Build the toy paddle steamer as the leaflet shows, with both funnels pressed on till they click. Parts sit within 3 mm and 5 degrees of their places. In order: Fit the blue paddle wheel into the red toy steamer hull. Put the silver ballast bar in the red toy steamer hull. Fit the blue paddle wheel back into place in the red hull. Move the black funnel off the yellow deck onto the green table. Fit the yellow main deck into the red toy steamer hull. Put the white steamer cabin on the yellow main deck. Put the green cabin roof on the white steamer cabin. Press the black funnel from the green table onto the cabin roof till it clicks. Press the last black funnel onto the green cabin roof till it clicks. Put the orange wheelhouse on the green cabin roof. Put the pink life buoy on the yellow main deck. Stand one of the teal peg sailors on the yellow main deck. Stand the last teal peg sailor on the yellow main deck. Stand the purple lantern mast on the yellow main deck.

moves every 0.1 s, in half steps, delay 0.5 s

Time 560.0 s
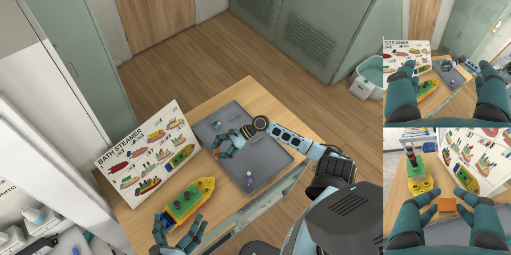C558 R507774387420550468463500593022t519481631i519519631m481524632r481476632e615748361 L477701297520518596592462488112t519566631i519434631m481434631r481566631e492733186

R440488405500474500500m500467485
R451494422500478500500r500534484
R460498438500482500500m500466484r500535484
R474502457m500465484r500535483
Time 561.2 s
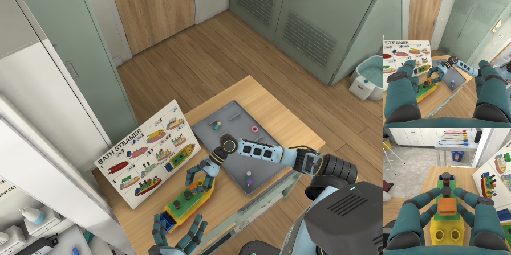C558 R483770349436550442433500574022t519481631i519519631m481524632r481476632e592752365 L477701297520518596592462488112t519566631i519434631m481434631r481566631e492733186

Rr500541479
Rm500459479
R503500501
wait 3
R503500498
R503504498502498499500
R505508497
R503510498
R503510498502500499500
R502510499
R502512499
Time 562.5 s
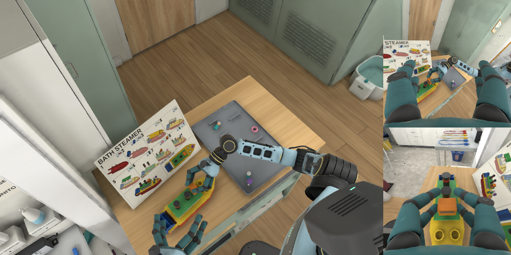C558 R483771349436550442433500574022t519481631i519519631m481524632r481476632e592752365 L477701297520518596592462488112t519566631i519434631m481434631r481566631e492733186

R502512499
R502512499
R502512499
R503512501
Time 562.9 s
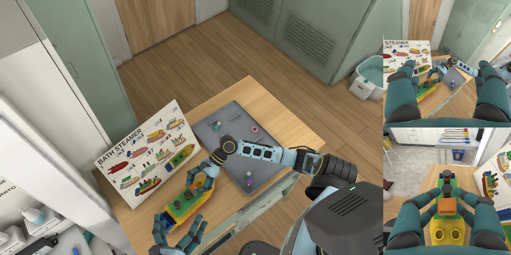C558 R483772349437551442432500573022t519481631i519519631m481524632r481476632e592752364 L477701297520518596592462488112t519566631i519434631m481434631r481566631e492733186

R504512500
R503510498
R502508499
R502506499
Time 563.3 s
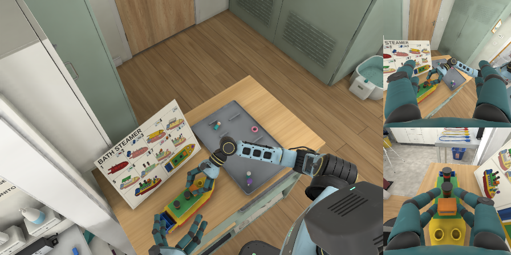C558 R483775349437551442432500574022t519481631i519519631m481524632r481476632e592752364 L477701297520518596592462488112t519566631i519434631m481434631r481566631e492733186

R502498499
hold
hold
hold
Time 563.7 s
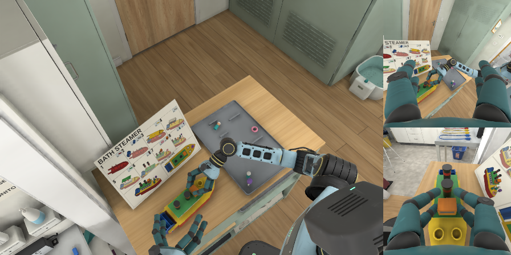C558 R483777349437551442432500574022t519481631i519519631m481524632r481476632e593753363 L477701297520518596592462488112t519566631i519434631m481434631r481566631e492733186

hold
hold
Rt500493500i500506500m500464481r500536481
Rt500485500i500515500m500473486r500527486
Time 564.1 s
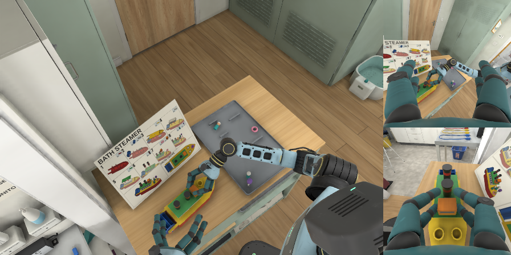C558 R483777349437551442432500574022t519481631i519519631m481524632r481476632e593753363 L477701297520518596592462488112t519566631i519434631m481434631r481566631e492733186

Rt500486500m500475487r500525487
Rm500477488r500523488
Ri500504500m500478490r500522490
Rm500480491r500520491
Rm500482492r500519492
Rm500483493r500517493
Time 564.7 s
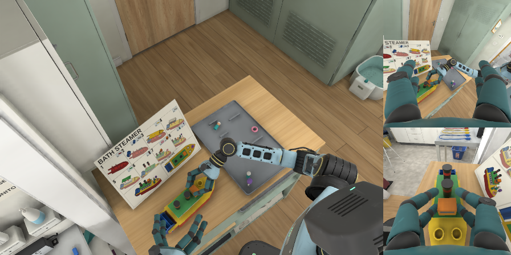C558 R483777349437551442432500574034t519474631i519525631m481524632r481476632e593753363 L477701297520518596592462488112t519566631i519434631m481434631r481566631e492733186

Rm500485494r500515494
Rm500486495r500513495
Rm500488496r500512496
Rm500490497r500510497
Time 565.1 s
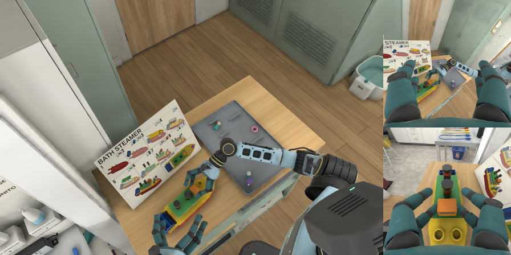C558 R483777348437551442432500574051t519466631i519534631m481524629r481476630e593753363 L477701297520518596592462488112t519566631i519434631m481434631r481566631e492733186

Rm500491498r500509498
Rm500493499r500507499
Rm500495500r500505500
Rm500496500r500504500
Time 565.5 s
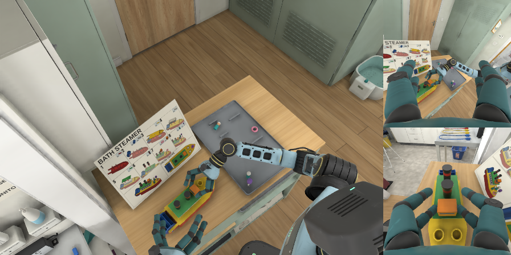C558 R483777348437551442432500574052t519466631i519534631m481524629r481475629e593753363 L477701297520518596592462488112t519566631i519434631m481434631r481566631e492733186

Rm500498500r500502500
Rm500499500r500501500
Rm500501501r500499500
Rm500502501r500498501
Rm500503501r500497501
